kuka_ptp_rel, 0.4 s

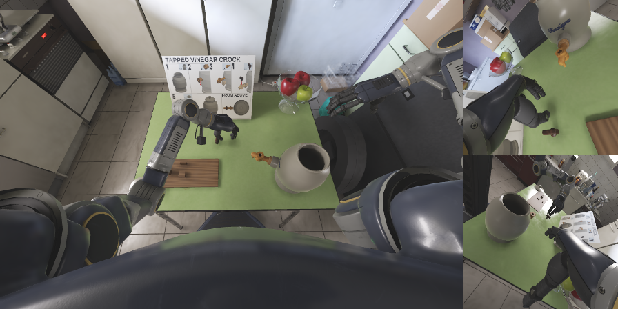R joints 71 86 -83 55 119 -102 -102, 440 -450 262, 1 0 -100, -1 100 0, 96, tips 15 -29 113, 21 123 113, 4 124 114, -12 124 111, -29 119 90. L joints 15 28 -40 86 50 -80 -53, 467 -3 111, 7 -6 -100, -15 99 -7, 33, tips 15 -24 124, 24 -72 125, 6 -72 125, -10 -40 65, -21 -39 59. Torso joints 612. Base. Camera 96 -6 692, 44 -2 -90, -6 -100 0

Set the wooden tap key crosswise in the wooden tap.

R: PTP_REL {A1 0.05, A2 -0.01, A3 0.01, A4 0.00, A5 0.00, A6 -0.02, A7 -0.04}
L: PTP_REL {A1 3.24, A2 4.03, A3 -0.24, A4 -8.66, A5 4.70, A6 -2.16, A7 -20.34}
L: GRIP(29.4)
L: SET_thumb({thumb_x 0.4, thumb_y -1.1, thumb_z -0.3})
L: SET_index({index_x 0.2, index_y 1.7, index_z 0.1})
L: SET_middle({middle_x 0.0, middle_y 1.7, middle_z 0.6})
L: SET_little({little_x -0.7, little_y 0.0, little_z 1.1})
